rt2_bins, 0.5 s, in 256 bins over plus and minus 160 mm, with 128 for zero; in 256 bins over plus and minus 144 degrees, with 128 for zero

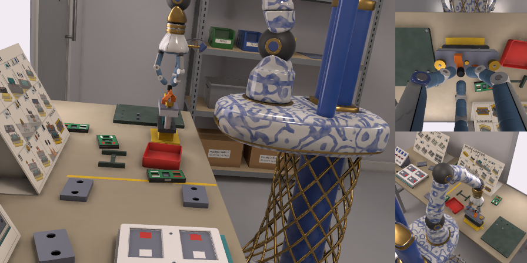R 356 -92 173, 0 0 -100, 56 83 0, 20, tips 0 -18 146, 15 9 146, -15 9 146. Base. Camera 570 1261 426, -22 -93 -29, -97 20 12

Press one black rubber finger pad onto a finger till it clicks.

0 130 128 122 128 128 128 214 128 127 128 128 128 128 128 128 128 128 128 128
